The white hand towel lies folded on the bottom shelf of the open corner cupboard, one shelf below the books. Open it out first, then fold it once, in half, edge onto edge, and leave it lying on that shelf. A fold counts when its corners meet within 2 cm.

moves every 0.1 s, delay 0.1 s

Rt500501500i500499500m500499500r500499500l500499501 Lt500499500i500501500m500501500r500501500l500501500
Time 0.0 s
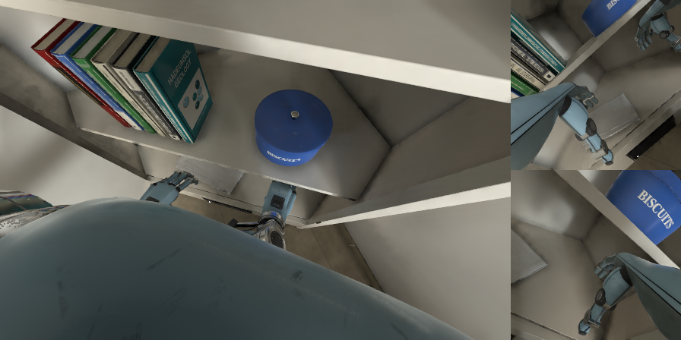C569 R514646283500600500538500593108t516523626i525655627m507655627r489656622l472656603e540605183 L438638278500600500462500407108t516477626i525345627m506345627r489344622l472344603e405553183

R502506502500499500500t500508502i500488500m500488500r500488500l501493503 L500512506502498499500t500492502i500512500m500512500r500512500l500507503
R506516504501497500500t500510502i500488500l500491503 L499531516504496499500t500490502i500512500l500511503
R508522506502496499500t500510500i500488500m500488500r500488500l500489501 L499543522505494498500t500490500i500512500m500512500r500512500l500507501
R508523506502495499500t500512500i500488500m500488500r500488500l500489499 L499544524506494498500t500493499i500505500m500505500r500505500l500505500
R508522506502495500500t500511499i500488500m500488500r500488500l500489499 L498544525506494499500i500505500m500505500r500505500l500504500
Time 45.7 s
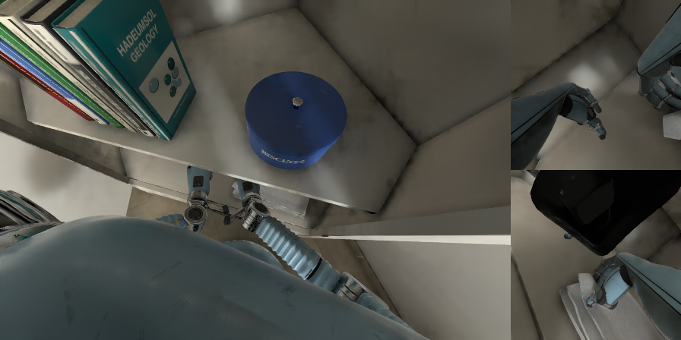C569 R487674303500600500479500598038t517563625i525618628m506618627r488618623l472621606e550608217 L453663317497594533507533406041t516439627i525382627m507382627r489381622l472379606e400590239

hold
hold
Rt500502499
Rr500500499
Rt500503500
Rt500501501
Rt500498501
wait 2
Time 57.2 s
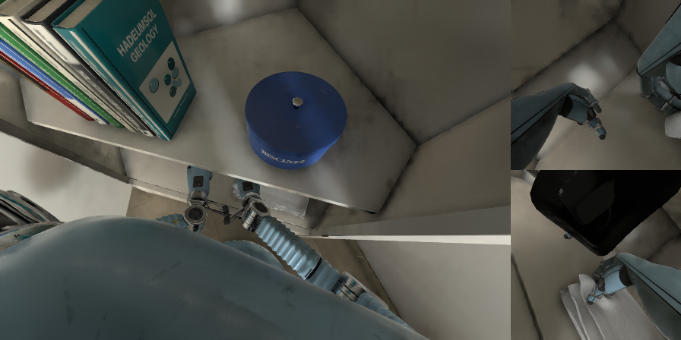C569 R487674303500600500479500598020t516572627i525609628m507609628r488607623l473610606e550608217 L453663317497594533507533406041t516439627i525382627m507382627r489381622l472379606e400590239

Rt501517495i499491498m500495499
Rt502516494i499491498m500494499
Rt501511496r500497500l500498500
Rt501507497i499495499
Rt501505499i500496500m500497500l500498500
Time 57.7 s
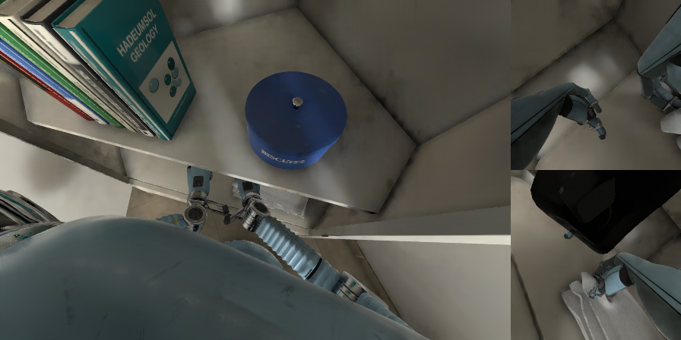C569 R487675303500600500479500598007t516582625i525605627m507606627r489603623l473605606e550608217 L453663317497594533507533406041t516439627i525382627m507382627r489381622l472379606e400590239

Rt501510496i499493499m499495499
Rt502514494i499490498m499494499r500498500l500499500
Rt502520491i498487497m499491498l500499500
Rt502520491i499486496
hold
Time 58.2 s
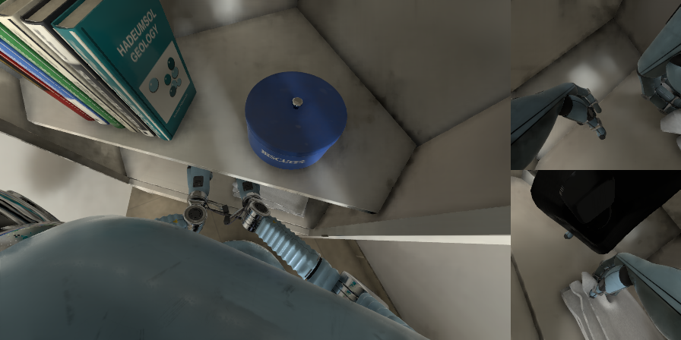C569 R487675303500600500479500598005t516583625i524604627m506605627r489602623l473604606e550608217 L453663317497594533507533406041t516439627i525382627m507382627r489381622l472379606e400590239

Rm500492498
Rl500499500
Rr500498499
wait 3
R503494499
R505488499501499500500
R507485500
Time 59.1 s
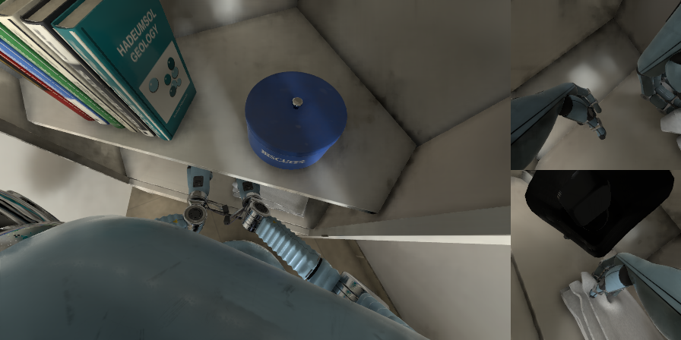C569 R488673303500600500479500598004t516584625i525604627m506605627r489601622l472603606e552608217 L453663317497594533507533406041t516439627i525382627m507382627r489381622l472379606e400590239

R507485500501499501500e515497500
R510485501502499501500e516497500
R511486501502500501500e514497498
R512486501502501502500
R512488502
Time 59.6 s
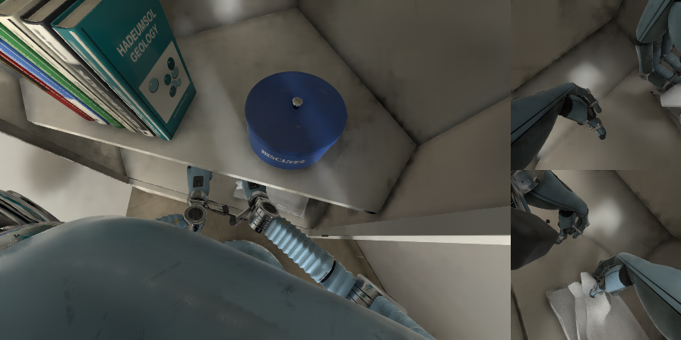C569 R493665303499600503478496597004t516584625i525604627m506605627r489601622l472603606e559606215 L453663317497594533507533406041t516439627i525382627m507382627r489381622l472379606e400590239

R507493501
hold
R500499500501500500500
hold
hold
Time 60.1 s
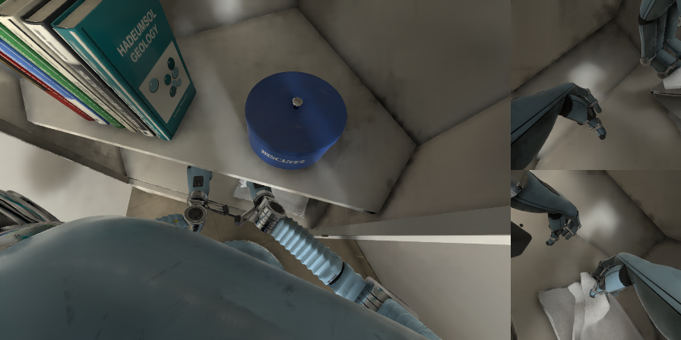C569 R495662304498600505478495597004t516584625i525604627m506605627r489601622l472603606e561606215 L453663317497594533507533406041t516439627i525382627m507382627r489381622l472379606e400590239

R494506499498500499500
R488513498497500499500
R486515498497500499500
R487514498498500499500
R490513499499500499500
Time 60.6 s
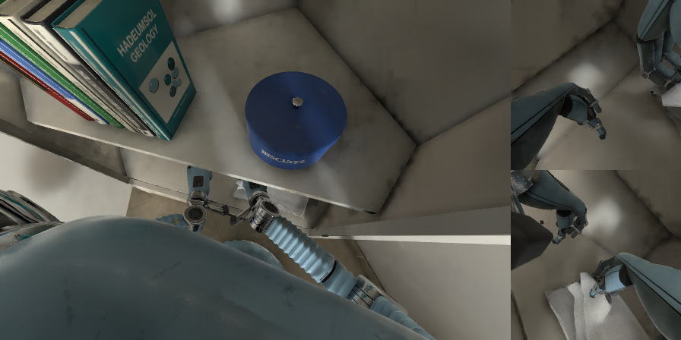C569 R491668303499600501478499598004t516584625i525604627m506605627r489601622l472603606e555607216 L453663317497594533507533406041t516439627i525382627m507382627r489381622l472379606e400590239

R492513499499500499500
R494513499
R495512500
R497507500
Rt502518492r500499500
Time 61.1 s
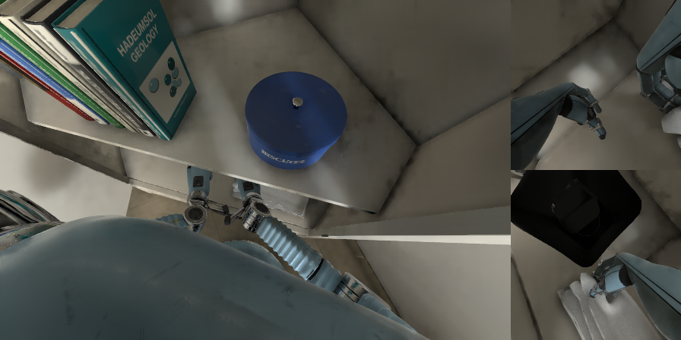C569 R487674303500600500478500598004t516584625i525604627m506605627r489601622l472603606e550608217 L453663317497594533507533406041t516439627i525382627m507382627r489381622l472379606e400590239

R500501499t501506498i498496499m500499500r500506501l500507501
Rt500482504i499514501m500514501r500516502l500520502
Rt500466503i500526501m500523501r500524501l499526500
Rt501466502i500526500m500524500r500521501l501518499
Rt501472499i500515499m500515499r500520498l501511498
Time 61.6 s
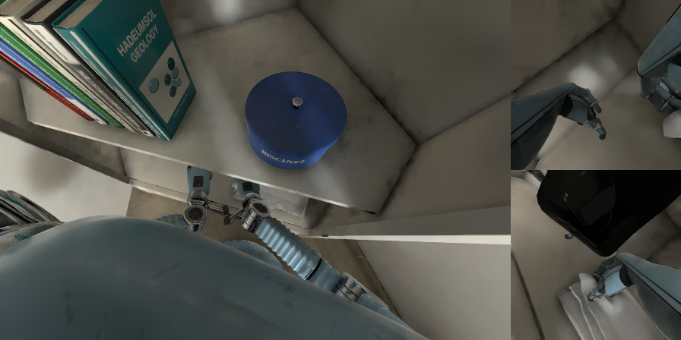C569 R487675303500600500478500598031t516570628i525617628m506618628r489616624l472622609e550608217 L453663317497594533507533406041t516439627i525382627m507382627r489381622l472379606e400590239

Rt501485497i500504499m500508498r500516497l500507499
Rt501497497m500504499r500512497
Rt501494497i500497500m500499500r500499499l500498499
Rt499505501i500486500m500488501r500484501l500489499
Rt499511501i499481500m500485500r500481501l500489500
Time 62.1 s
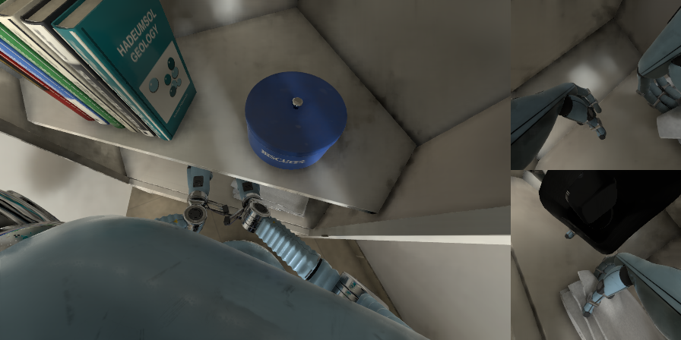C569 R487675303500600500478500598068t518547628i525631627m506634626r489638621l472633607e550608217 L453663317497594533507533406041t516439627i525382627m507382627r489381622l472379606e400590239

Rt499510501i499487500l500492500
Ri500494500m500493500r500490500l500493500
Rt500502499i500497499m500494500r500491500l500491500
R500499500t500500499i501498500r500492500
R500495499m500496500r500494500l500495500
